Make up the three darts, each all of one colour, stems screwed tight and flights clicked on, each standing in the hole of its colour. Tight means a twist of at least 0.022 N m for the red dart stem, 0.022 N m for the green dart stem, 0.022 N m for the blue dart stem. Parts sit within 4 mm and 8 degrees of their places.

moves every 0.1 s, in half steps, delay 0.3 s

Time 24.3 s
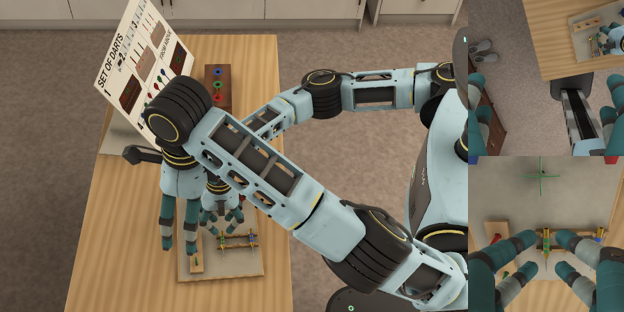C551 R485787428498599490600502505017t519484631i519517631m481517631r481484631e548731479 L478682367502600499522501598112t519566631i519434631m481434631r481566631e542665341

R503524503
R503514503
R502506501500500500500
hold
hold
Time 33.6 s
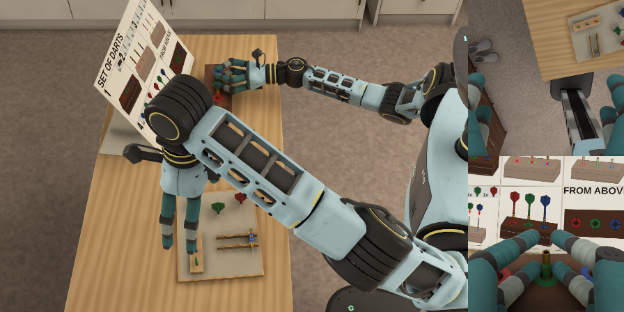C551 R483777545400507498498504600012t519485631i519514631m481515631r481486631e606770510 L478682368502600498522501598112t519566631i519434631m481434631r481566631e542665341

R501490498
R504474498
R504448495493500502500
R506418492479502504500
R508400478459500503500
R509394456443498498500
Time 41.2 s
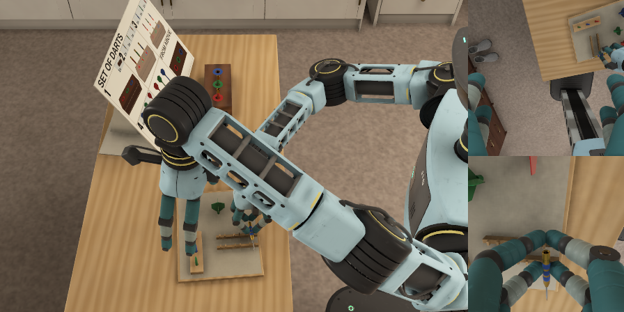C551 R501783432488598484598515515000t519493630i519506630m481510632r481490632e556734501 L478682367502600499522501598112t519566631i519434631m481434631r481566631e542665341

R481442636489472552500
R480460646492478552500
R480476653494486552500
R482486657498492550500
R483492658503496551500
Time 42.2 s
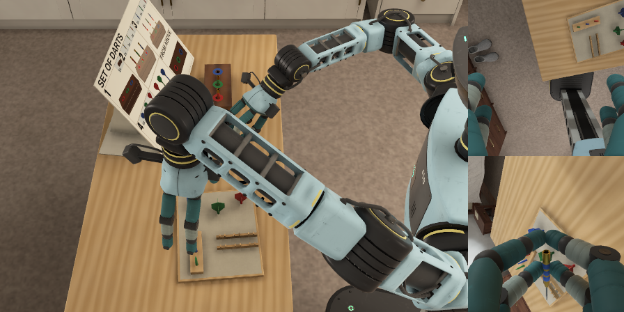C551 R491760486431563465551577539000t519493630i519506630m481510632r481490632e604727535 L478682368502600498522501598112t519566631i519434631m481434631r481566631e542665341

R484494651544508551500
R485494647549508547500
R487494618545508536500
R491496588537506527500
R493498563529506518500e493498499 Le497504503
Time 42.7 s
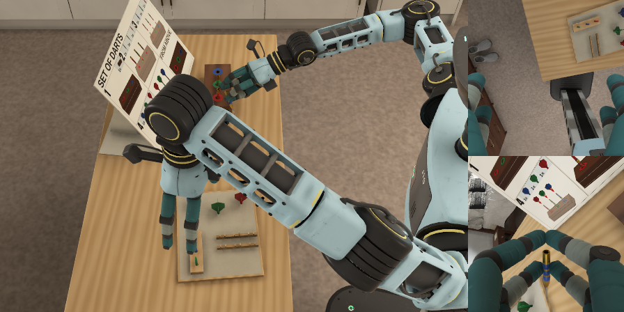C551 R487757516412541478524580555000t519493630i519506630m481510632r481490632e614724537 L478682368502600498522501598112t519566631i519434631m481434631r481566631e542665341

R493498556526506516500e486490502 Le495502503
R493496553526504516500e483486502 Le495502503
R493496569535504518500
R490496592549506522500
R489500606564508523500
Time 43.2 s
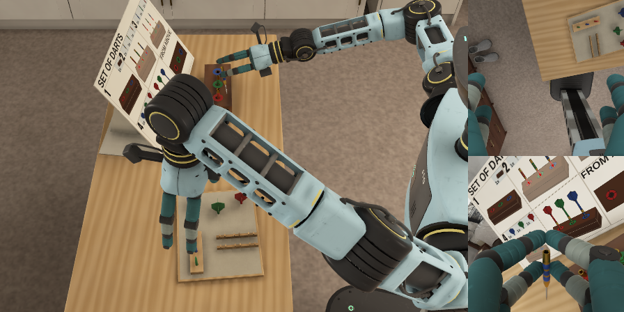C551 R485755537404525492511564576000t519493630i519506630m481510632r481490632e614723537 L478682368502600498522501598112t519566631i519434631m481434631r481566631e541666341

R487508605572508522500
R491524585570506515500
R493538553562502509500
R497540526546500503500
R499534507528500500500
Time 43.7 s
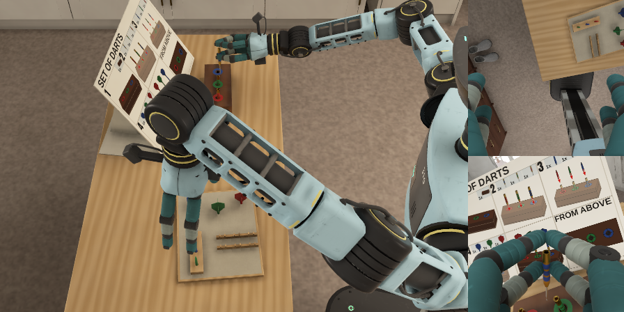C551 R483755553401512502506535593000t519493630i519506630m481510632r481490632e610724536 L478682368502600498522501598112t519566631i519434631m481434631r481566631e541666341

R502520501
R501508498506500499500
hold
hold
hold
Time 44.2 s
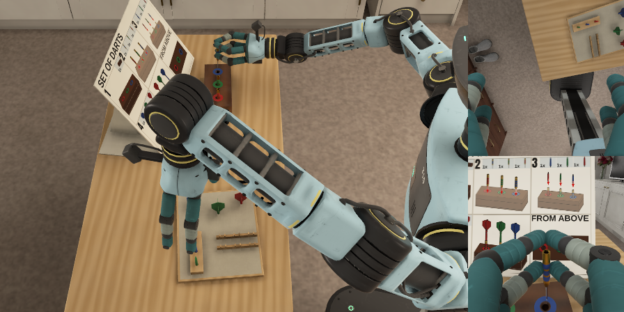C551 R482763560400507505505504600000t519493630i519506630m481510632r481490632e604730535 L478682368502600498522501598112t519566631i519434631m481434631r481566631e541666341

hold
hold
R502496494
hold
R502496494
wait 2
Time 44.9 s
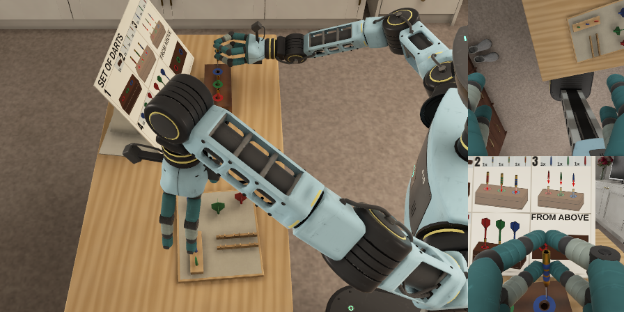C551 R482763559400507505505503600000t519493630i519506630m481510632r481490632e604730535 L478682368502600498522501598112t519566631i519434631m481434631r481566631e541666341

R501500496
R501504496
R499512494
R499516494
R501520496
R501524496
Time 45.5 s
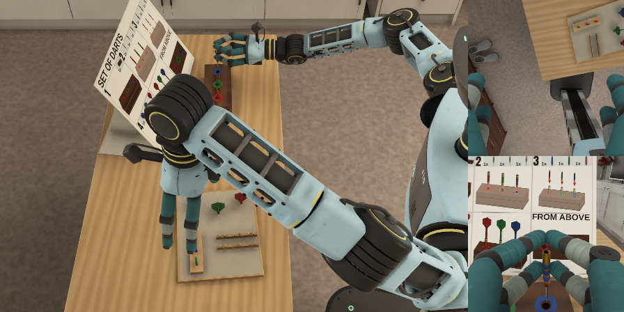C551 R482764559400507505505503600000t519493630i519506630m481510632r481490632e604730535 L478682368502600498522501598112t519566631i519434631m481434631r481566631e541666341

R503528497
R503530497
R503532497
R503530497
R501526496
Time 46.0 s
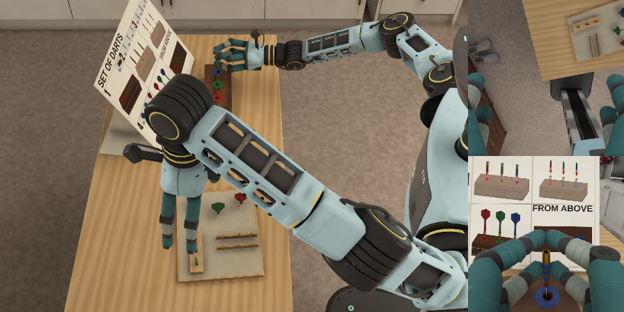C551 R482770559400507505505503600000t519493630i519506630m481510632r481490632e602732534 L478682368502600498522501598112t519566631i519434631m481434631r481566631e541666341

R501520498
R500516497
R501512498
hold
R503502497
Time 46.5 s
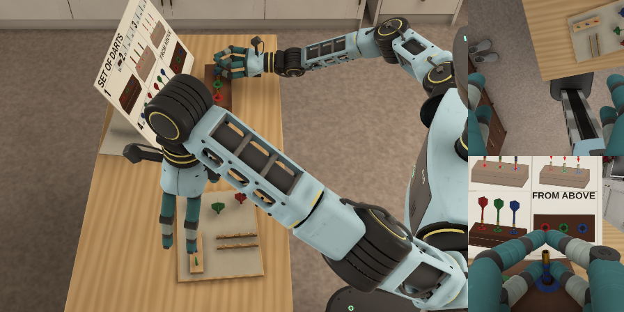C551 R482776559400507505505503600000t519493630i519506630m481510632r481490632e600735533 L478682368502600498522501598112t519566631i519434631m481434631r481566631e541666341

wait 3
Rt500501500i500498499m500494498r500506498
Rt500497500i500503500m500499498r500501498
Rt500492500i500508500m500504499r500495499
Rt500491501i500509501m500506500r500493500
Rm500506500r500493500
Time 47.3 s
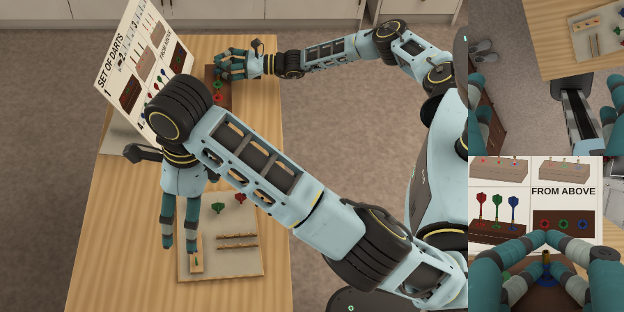C551 R482777559400507505505503600000t519493630i519507630m481511632r481490631e599736532 L478682368502600498522501598112t519566631i519434631m481434631r481566631e541666341

Rm500503500r500496500
R501498498t500499500
hold
R501488498i500501500
R501472498
R502444494493500502500
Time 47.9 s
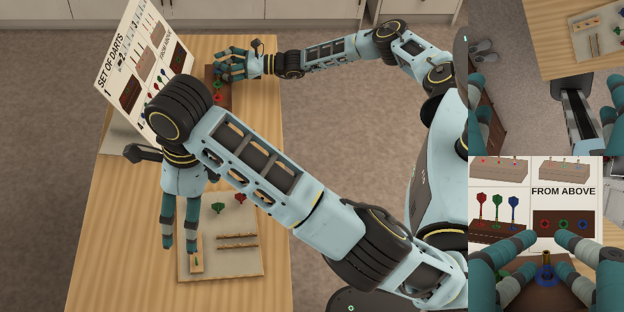C551 R482777559400507505505503600016t519484631i519516631m481517631r481483631e599736532 L478682368502600498522501598112t519566631i519434631m481434631r481566631e541666341

R503416487481500505500
R507396469468500505500
R508392448458496502500
R512400418449492493500r500501500
R515414389443486482500
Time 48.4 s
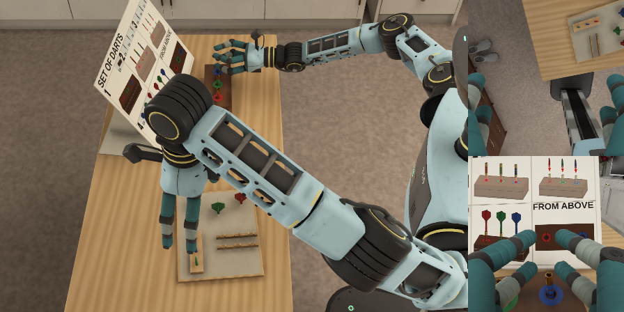C551 R482765557400506505506513599017t519484631i519517631m481517631r481483631e604731535 L478682368502600498522501598112t519566631i519434631m481434631r481566631e541666341

R518434366443484469500
R519454351448482463500
R521474340454480455500i500499500m500499500
R521486333461480453500
R521492333469480449500
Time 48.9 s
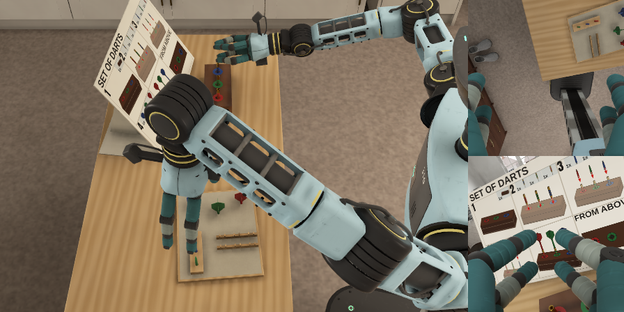C551 R484748540402518495503547588017t519484631i519517631m481517631r481484631e613723537 L478682368502600498522501598112t519566631i519434631m481434631r481566631e541666341

R522496335477482448500
R519496339484482446500t500501500r500501500
R518494340491484447500
R516494339497484446500
R517494342503486448500
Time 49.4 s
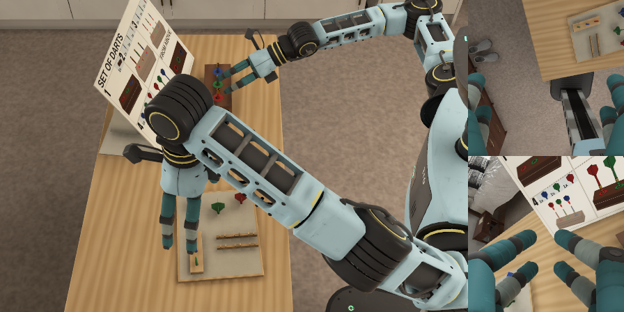C551 R488747502418550473515565574016t519484631i519516631m481516631r481484631e611721537 L478682368502600498522501598112t519566631i519434631m481434631r481566631e541666341

R517494342508488448500
R518494343514492450500
R518494343517496450500e346476420
R518496343519500451500e348464399
R518510350520508447500t500501500i500499500m500499500
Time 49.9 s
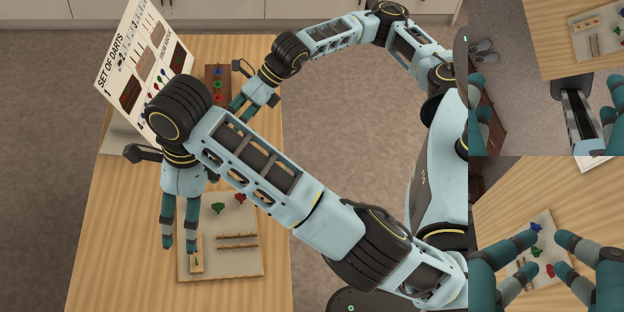C551 R491748471442575468530556577015t519485631i519516631m481516631r481485631e591722533 L478682368502600498522501598112t519566631i519434631m481434631r481566631e541666341

R514530365519516444500
R511550391518524443500
R507564424516528448500
R507564457511526458500
R503558480508524468500
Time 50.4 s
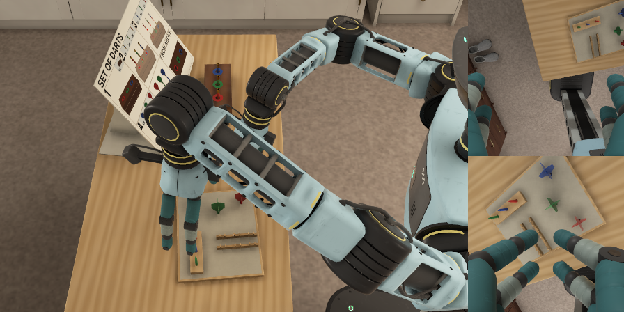C551 R494754440477595481551528581013t519485631i519515631m481515631r481485631e560717511 L478682368502600498522501598112t519566631i519434631m481434631r481566631e542666341

R503544493505518478500
R503530497504512485500
R503518500
hold
hold
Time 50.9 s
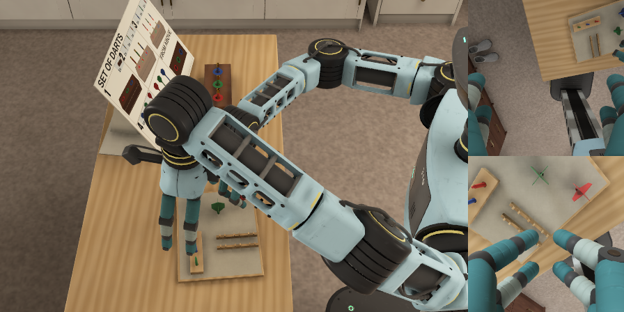C551 R495767433502600491570505571013t519486631i519515631m481515631r481485631e550719493 L478682368502600498522501598112t519566631i519434631m481434631r481566631e542666341

hold
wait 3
R502500504
hold
hold
hold
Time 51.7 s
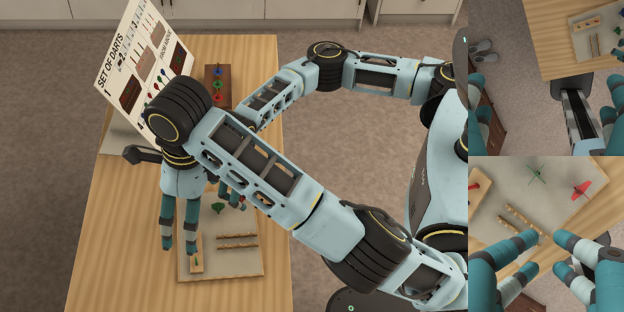C551 R495769433504600492571503570013t519486631i519515631m481515631r481485631e549720491 L478682367502600499522501598112t519566631i519434631m481434631r481566631e542666341

hold
R504494501 L504494501
R504480501e500484497 L504482501e498482506
R503462500e500466497 L504462501e498464506
R502446501e498448496 L504446501e497450507
R503440500e498444496 L504438501e494448513
R504440501e500444497 L504440501e494450513
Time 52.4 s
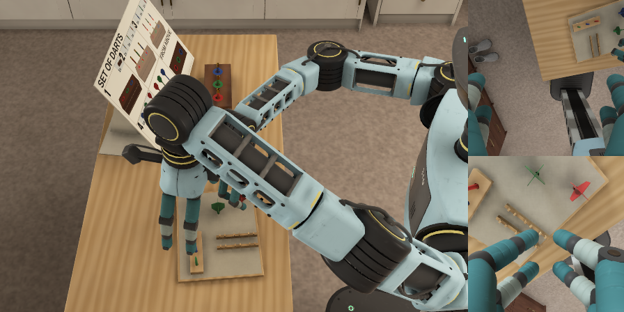C551 R496768433504600492571503570013t519486631i519515631m481515631r481485631e549719492 L478681367502600498522501598112t519566631i519434631m481434631r481566631e542665342

R502448501e500450497 L503450503e496452505
R502466501e500462497 L503468503e497460495
hold
hold
hold
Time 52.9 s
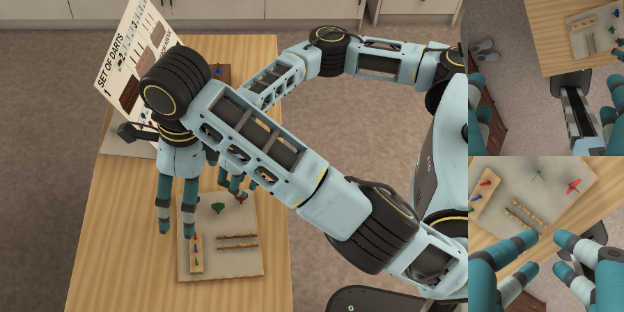C551 R496756433504600492571503570013t519486631i519515631m481515631r481485631e549708492 L478669368502600499522501598112t519566631i519434631m481434631r481566631e542654343

hold
R503498503
hold
B503499506
B510496520
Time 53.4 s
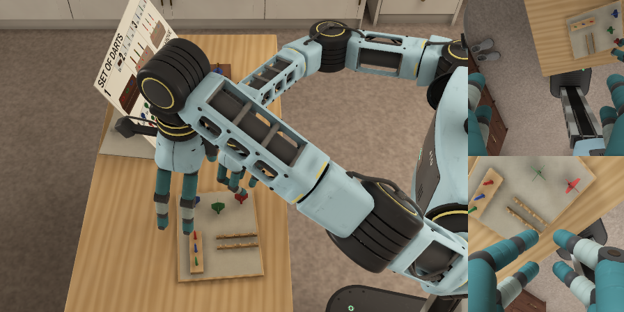C551 R495755433504600492571503570013t519486631i519515631m481515631r481485631e549705492 L478667368502600498522501598112t519566631i519434631m481434631r481566631e542651341

B520492538
B528489553
B532487561
B532487561
B529489554
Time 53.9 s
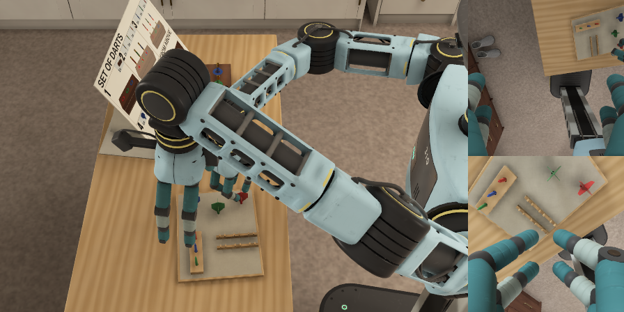C551 R490754427504600492566503575013t519486631i519515631m481515631r481485631e541705490 L478667360501600499515501599112t519566631i519434631m481434631r481566631e542651340

B521492540
B511495521
hold
L510496503
hold
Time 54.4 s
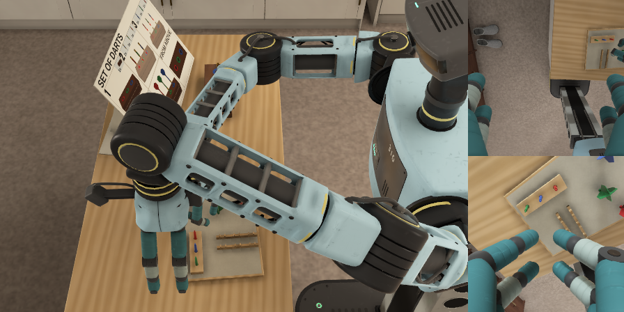C551 R474755411506600493550503586013t519486631i519515631m481515631r481485631e511705482 L474668343502600499496501600112t519566631i519434631m481434631r481566631e543650334

hold
hold
R496544499
R497586497
R498618496
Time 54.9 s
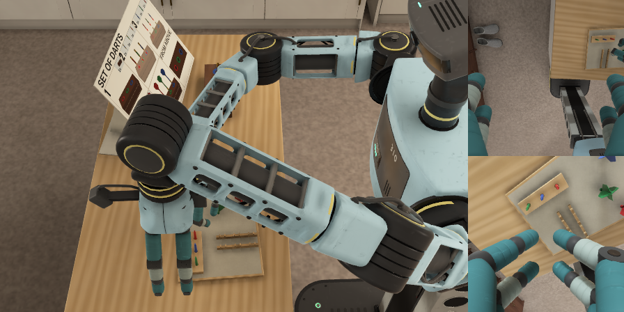C551 R474755411506600493550503586013t519486631i519515631m481515631r481485631e511705482 L475667343502600499496501600112t519566631i519434631m481434631r481566631e543651335

R497620495500500500500
R495602496
R497578497
R500546500
R502520501
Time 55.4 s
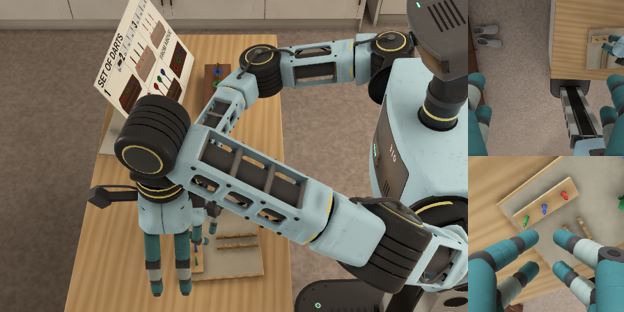C551 R473774410507600494550502586013t519486631i519515631m481515631r481485631e512713480 L475667343502600499496501600112t519566631i519434631m481434631r481566631e543651335

hold
hold
hold
R503514503
R502530504
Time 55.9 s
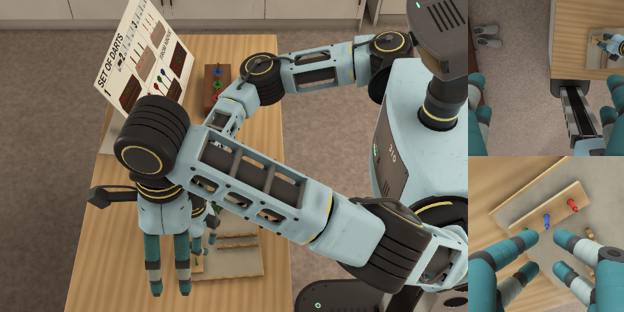C551 R473782410507600493550502586013t519486631i519515631m481515631r481485631e513717478 L475667343502600499496501600112t519566631i519434631m481434631r481566631e543651335

R503540505
R503538503
R502528501
R502520501
hold
hold
